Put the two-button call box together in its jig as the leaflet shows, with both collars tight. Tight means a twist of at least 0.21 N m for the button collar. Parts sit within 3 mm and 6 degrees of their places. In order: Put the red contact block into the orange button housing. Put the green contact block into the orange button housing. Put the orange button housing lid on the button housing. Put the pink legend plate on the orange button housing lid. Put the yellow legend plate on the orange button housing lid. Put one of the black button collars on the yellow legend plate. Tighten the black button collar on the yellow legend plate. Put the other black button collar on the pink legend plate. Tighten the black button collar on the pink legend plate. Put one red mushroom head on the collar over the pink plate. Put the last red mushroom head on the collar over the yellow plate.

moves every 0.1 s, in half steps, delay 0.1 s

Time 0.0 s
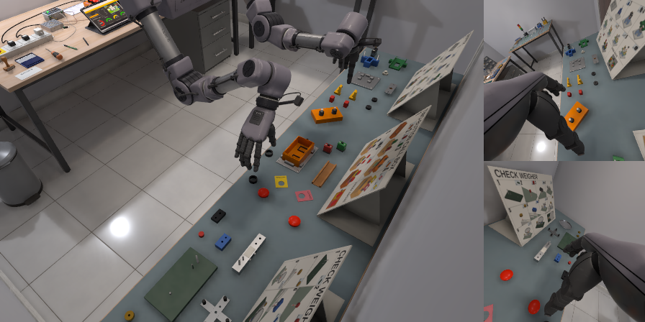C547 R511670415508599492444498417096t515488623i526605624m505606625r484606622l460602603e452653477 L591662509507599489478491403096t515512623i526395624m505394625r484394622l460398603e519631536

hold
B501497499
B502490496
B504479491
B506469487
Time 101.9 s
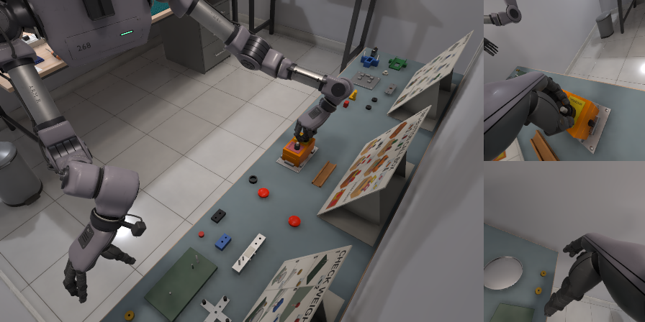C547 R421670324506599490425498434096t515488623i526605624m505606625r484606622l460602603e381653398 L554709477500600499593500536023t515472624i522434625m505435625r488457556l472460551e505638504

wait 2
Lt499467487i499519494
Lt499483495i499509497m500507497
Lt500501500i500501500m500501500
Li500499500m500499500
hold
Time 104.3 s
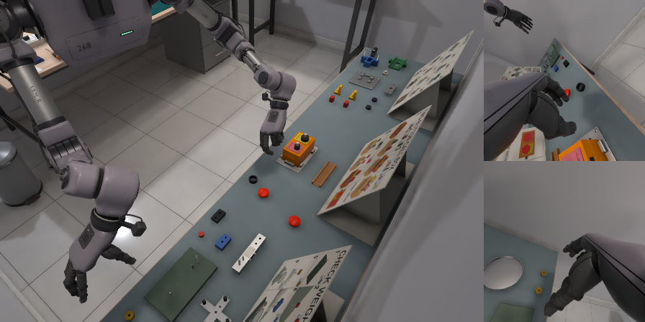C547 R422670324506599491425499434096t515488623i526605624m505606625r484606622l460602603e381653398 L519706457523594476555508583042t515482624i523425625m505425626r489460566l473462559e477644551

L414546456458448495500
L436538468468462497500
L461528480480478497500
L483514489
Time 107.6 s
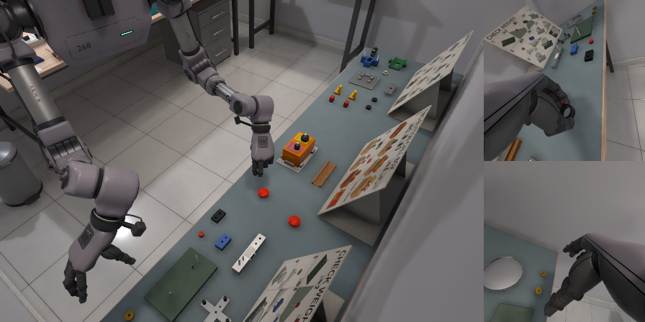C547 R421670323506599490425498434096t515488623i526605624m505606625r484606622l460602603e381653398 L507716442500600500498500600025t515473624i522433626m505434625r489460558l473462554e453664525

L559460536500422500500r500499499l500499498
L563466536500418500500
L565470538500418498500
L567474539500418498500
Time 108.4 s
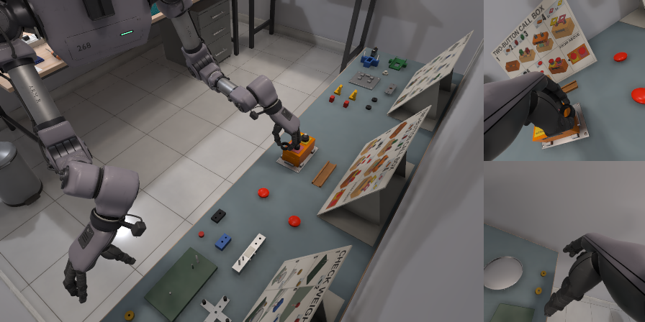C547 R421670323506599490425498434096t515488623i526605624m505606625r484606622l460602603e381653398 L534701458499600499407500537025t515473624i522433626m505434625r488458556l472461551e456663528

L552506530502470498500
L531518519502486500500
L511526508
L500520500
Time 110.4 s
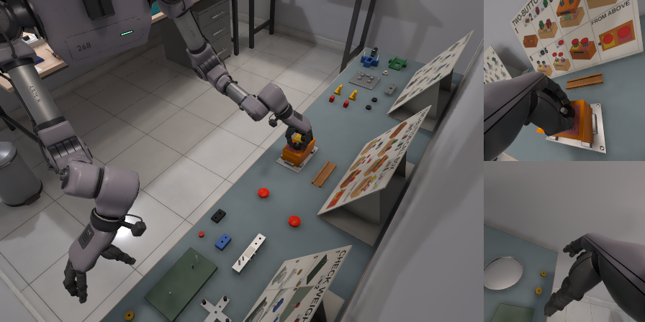C547 R422670323506599490425498434096t515488623i526605624m505606625r484606622l460602603e381653398 L545709465500600498401500511025t515474624i522434625m505434626r488457555l472460551e461662526

L500500500
hold
hold
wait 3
L498500500500518500500
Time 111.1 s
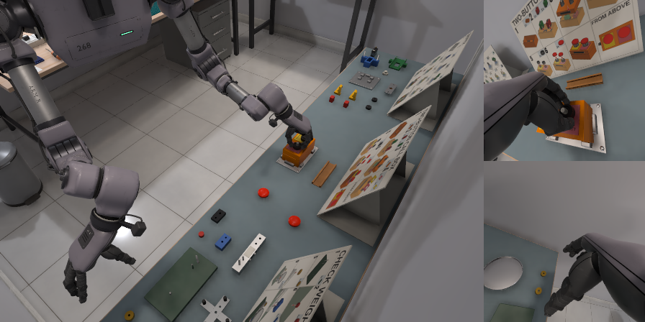C547 R421670323506599490425498434096t515488623i526605624m505606625r484606622l460602603e381653398 L545709465500600499401500511025t515474624i522434625m505434625r488457555l472460551e461662526

L498502500500540498500t502485496i500507498m500507498
L498502502500570498500t501487497
L498502502500594500500t501488497i500506498m500506498
L500502502500604500500t501489497m500506498
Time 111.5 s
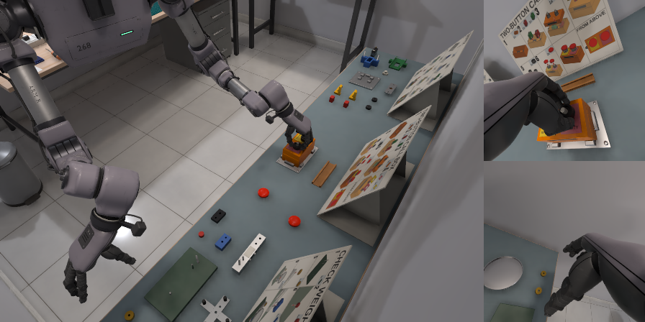C547 R421670323506599490425498434096t515488623i526605624m505606625r484606622l460602603e381653398 L544709465500600499407501538025t515474624i522434625m505434626r488457555l472460551e464659533

L500502502498608500500
L500502502498606500500t501486497
L499502504500602500500t502481495i499509498m500509497
L499502504500604500500t502478493i499511497m500510496
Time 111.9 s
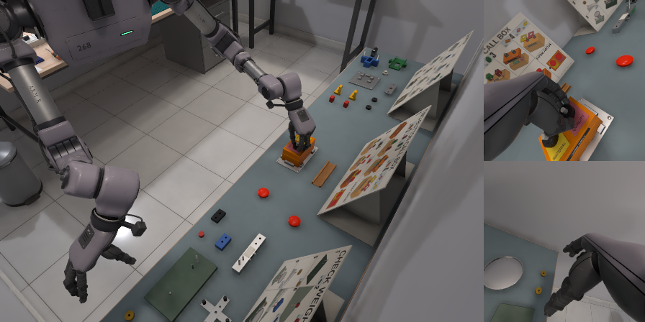C547 R422670323506599490425498434096t515488623i526605624m505606625r484606622l460602603e381653398 L544709465500600499458501591025t515474624i522433625m505434625r488457555l472460551e479647545

L500500502498608500500
L500500502498608502500t501480494
L500500500500608502500t501481495
L500500500502606500500
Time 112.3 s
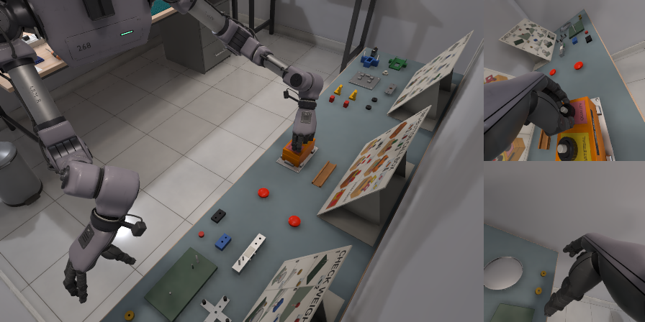C547 R422670323506599490425498434096t515488623i526605624m505606625r484606622l460602603e381653398 L545709465501600498533501594024t516472624i522433625m505434625r488457555l472460551e492643535

L500500500502608500500t500485496i499509498m500508497
L500500500502588500500t500494498i500503499m500503499
L498500500502560500500t500500499i500499500m500499500
L498500502502518500500t500500499
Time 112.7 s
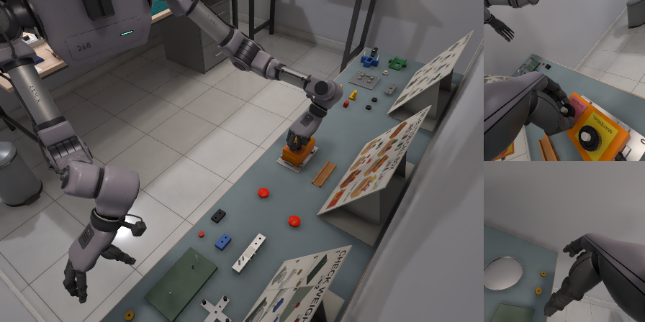C547 R422670323506599490425498434096t515488623i526605624m505606625r484606622l460602603e381653398 L545709465500600498583501556025t516473624i522433625m505434625r488457555l472460551e498645511

L500500502502476500500t501500500i500499500m500499500
L500498502502434500500t500500501i500499500m500499500
L500496502502402502500t500502500i500497500m500497500
L498496502500386502500t500503500i500497500m500496500
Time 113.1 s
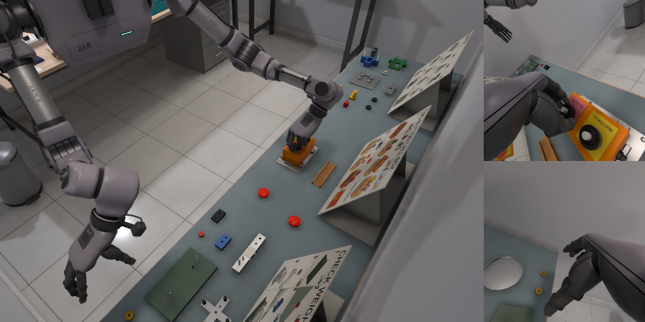C547 R422670323506599490425498434096t515488623i526605624m505606625r484606622l460602603e381653398 L545709465501600499580500561029t516475624i522431625m505432626r488457555l472460551e497645515

L498496500498382502500t500502500
L496498497496388501500t500501500m500499500
L496498497496394501500r500502504l500502504
L498498498498396502500r500501505l500501504
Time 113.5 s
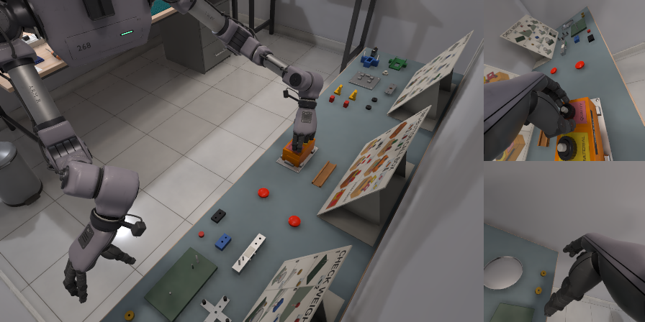C547 R421670324506599491425499434096t515488623i526605624m505606625r484606622l460602603e381653398 L545708465500600500511500599035t516478624i523428625m505428626r488457555l472460551e490643540

L499498496498396500500r500501505l500501504
L499498496498394500500t499500500r500501506l500501504
L499500496498388500500r500501505l500501504
L500500498500384498500r500501504l500501503
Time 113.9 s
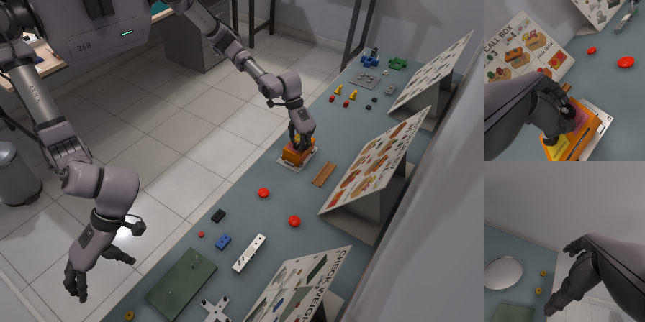C547 R421670323506599490425498434096t515488623i526605624m505606625r484606622l460602603e381653398 L544708465498600499440500580034t516477624i523428625m505428626r489459561l473461556e476649544

L501498496500380498500
L501498496502378500500r500500501
L502498498502382500500r500500501l500500501
L502498498502382500500
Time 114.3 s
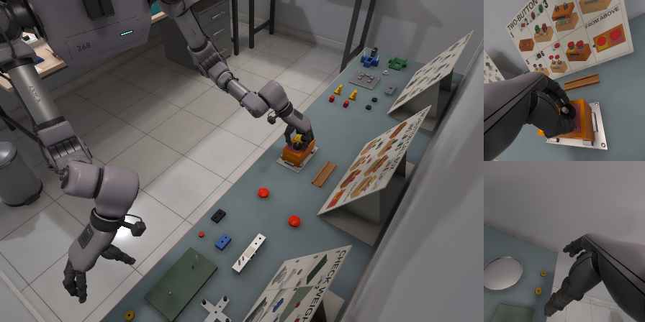C547 R421670323506599490425498434096t515488623i526605624m505606625r484606622l460602603e381653398 L544708465499600498400499509034t515477624i523428625m505428626r489460565l473462559e462662526

L502500498504382501500
L502502498504380501500t500498500i500503500m500504499
L502502498504382501500t500496500i500505500m500506499
L500500500502390502500t500496500m500506500
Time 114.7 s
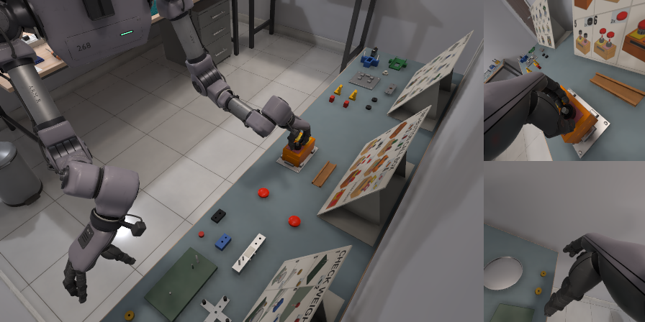C547 R421670323506599490425498434096t515488623i526605624m505606625r484606622l460602603e381653398 L545708465500600497427498431033t515477624i523429625m505429626r489460566l473462560e464664502

L500498500502418502500t500496500i500504500
L500498500502454500500t501491498i500504499m500505498r500500499l500500499
L500498500502498500500t503478493i499510497m500511495r500500497l500500497
L498500500502540500500t504469488i499514495m500515493
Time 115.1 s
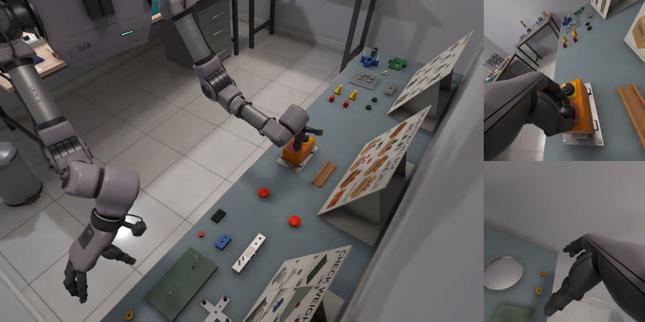C547 R422670323506599490425498434096t515488623i526605624m505606625r484606622l460602603e381653398 L545708465500600498477498403026t514474624i522433625m505433626r489460566l473462560e473659489

L500500500500580500500t503472490m500513494r500500497
L498500500500606498500i499516495m500515494r500500497l500500498
L500498502500618498500i499515496l500500498
L500498502500618498500t502475492i499514497m500513495r500500497l500500498
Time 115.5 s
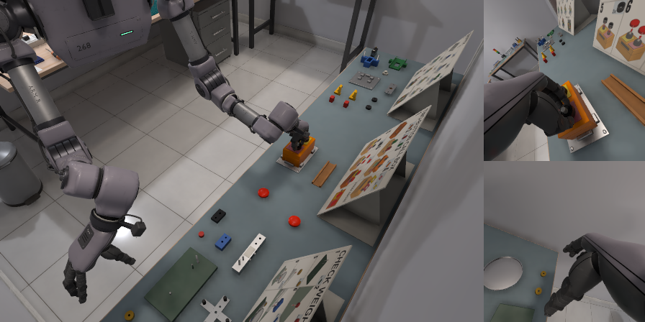C547 R421670323506599490425498434096t515488623i526605624m505606625r484606622l460602603e381653398 L545709465499600498434498425023t515472624i522434625m505434625r489460562l473462557e465663499

L500498500498618498500t502478493i499512497m500512496r500499497l500500498
L498498500498620498500t502481494i499510497m500510496l500499498
L498498500496620497500t501485496i499508498m500508497r500499497l500499498
L498500500496620497500t501489497i500506498m500506497l500499498
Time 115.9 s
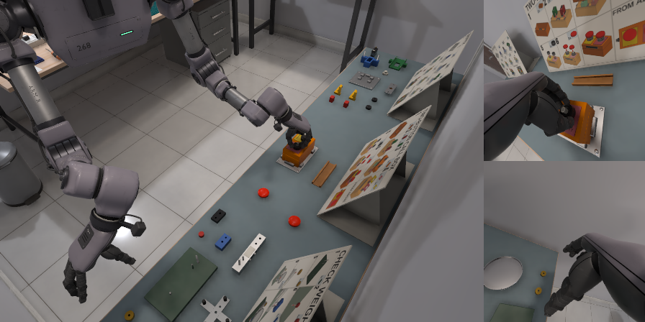C547 R421670323506599491425498434096t515488623i526605624m505606625r484606622l460602603e381653398 L545709465499600500400499500024t515472624i522434625m505434625r488459558l473462554e461663522

L500498502496620497500t501490498m500506498r500499498l500499498
L500498502498616500500
L500500500498610500500t501486496i499508498m500509497r500499499l500499499
L500500500498604500500t501481495i499510498m500511496
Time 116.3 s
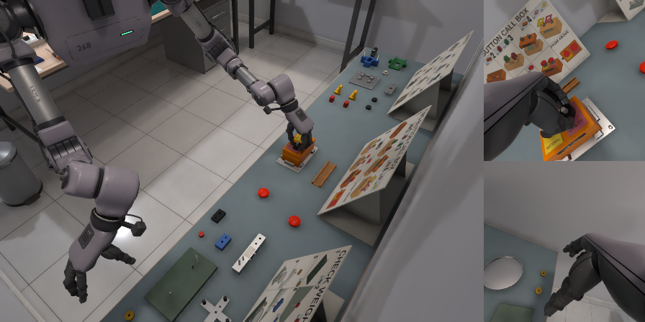C547 R421670324506599491425498434096t515488623i526605624m505606625r484606622l460602603e381653398 L544709465500600500434500575025t515473624i522433625m505434625r488458556l472461551e473652542

L500498502498602502500
L500498502498602502500t501481494i499511497
L500500502498606502500t501483495i499510497
L500500500500614500500t501485496m500509497
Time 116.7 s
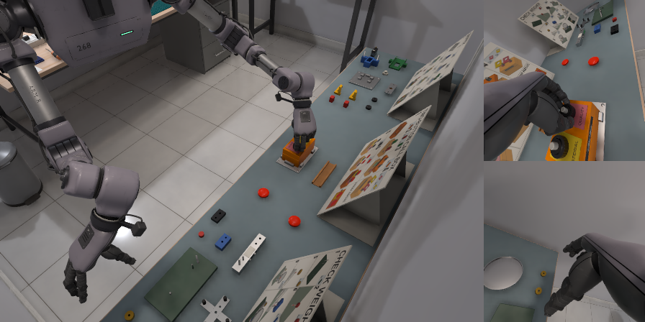C547 R422670323506599490425498434096t515488623i526605624m505606625r484606622l460602603e381653398 L545709465501600499503501600024t515472624i522433626m505434625r488457555l472460551e488643542

L500498500500620500500t501486497i499508498
L500498500500616500500t501488497i499507498m500508497
L500498500502598502500t500494499i500503500m500504499
L498498498502568502500t500500499i500499500m500500499
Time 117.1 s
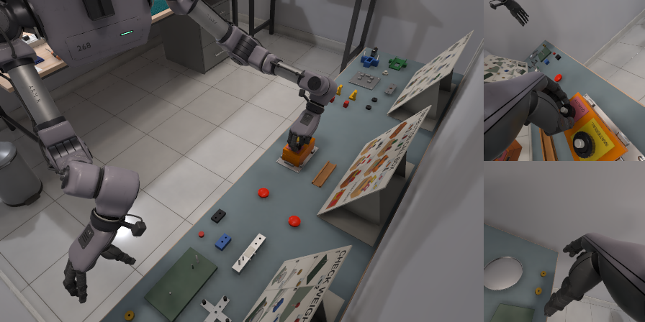C547 R421670323506599490425498434096t515488623i526605624m505606625r484606622l460602603e381653398 L545709465501600498575500566024t515473624i522433625m505434626r488457555l472460551e497645519

L498498500502538502500t500500499m500499500
Lt500500499
Lt499500500i500499500m500499500
L500500500502500500500t500501500i500498500m500498500
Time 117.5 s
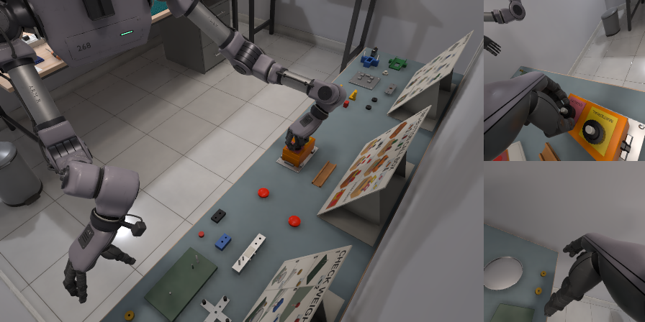C547 R421670323506599490425498434096t515488623i526605624m505606625r484606622l460602603e381653398 L545708465500600498593501538028t515475624i522432626m505432626r488457555l472460551e499644506

Lt500503501i500496500m500496500
Lt500503500
Lt500502500r500501502l500501501
Lr500501505l500501504
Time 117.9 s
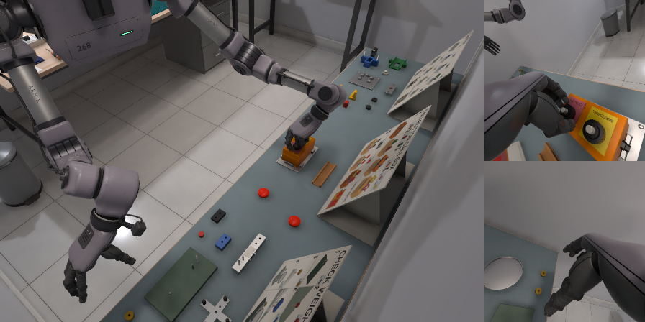C547 R421670323506599490425498434096t515488623i526605624m505606625r484606622l460602603e381653398 L545708465500600498593501537034t515477624i523429626m505429626r488457555l472460551e499644506

L500500500500488500500r500503506l500501504
L500498500500470500500r500502506l500501505
L500498502500438500500r500501505l500501504
L500498502500406500500r500500504l500501504
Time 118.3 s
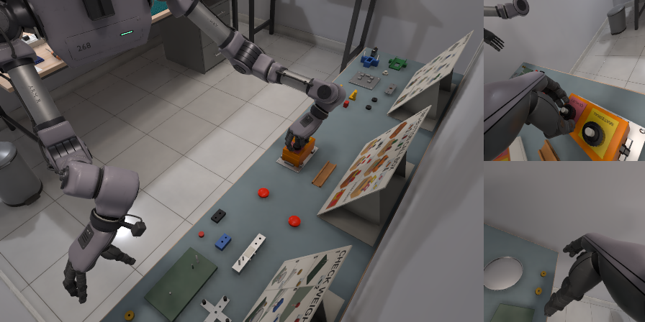C547 R421670323506599490425498434096t515488623i526605624m505606625r484606622l460602603e381653398 L545708465500600499589501546035t515478624i523428626m505428626r489460562l473461555e499645509

L498498502500386502500
L498496502498380502500
L498498498496384501500r500500501
L498498498496392501500
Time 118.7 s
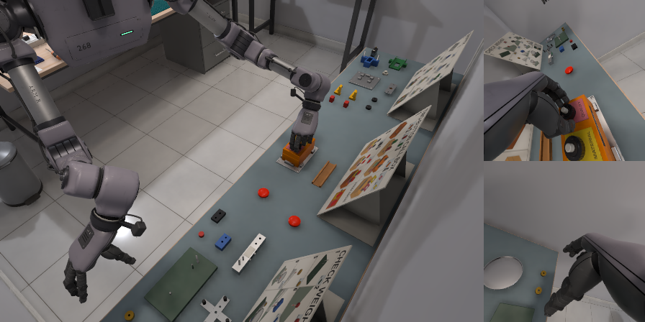C547 R421670323506599491425498434096t515488623i526605624m505606625r484606622l460602603e381653398 L545708466500600501533499594035t515478624i523428626m505428626r489460565l473462559e492643534

L496498497496398499500
L498498498498398500500
L499500496498398500500
L501500496498390500500
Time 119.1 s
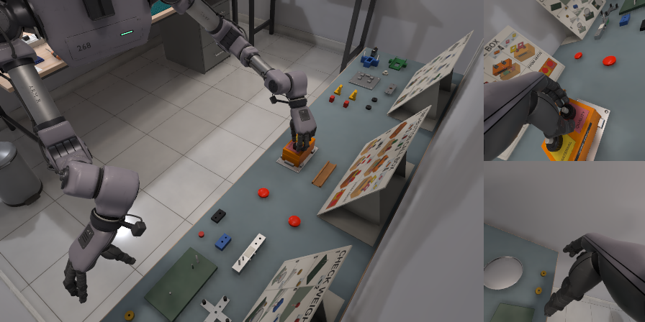C547 R421670324506599491425498434096t515488623i526605624m505606625r484606622l460602603e381653398 L544708465499600500460500591035t515478624i523428626m505428626r489460566l473462559e481646546

L499500496500384498500
L501500496502380498500
L503500496502380500500
L502498498502382500500
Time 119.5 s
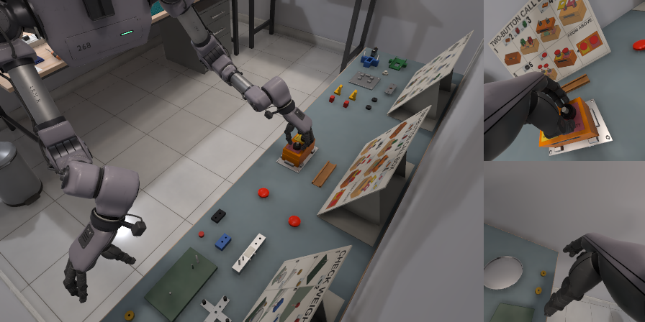C547 R421670324506599490425498434096t515488623i526605624m505606625r484606622l460602603e381653398 L544708465499600498406499533035t515478624i523428626m505428626r489460566l473462559e465659533

L502498500502380500500
L500502498502380500500
L502502498504382501500t500499501i500503500m500503500
L502502498504384503500t500496501i499506500m500506500
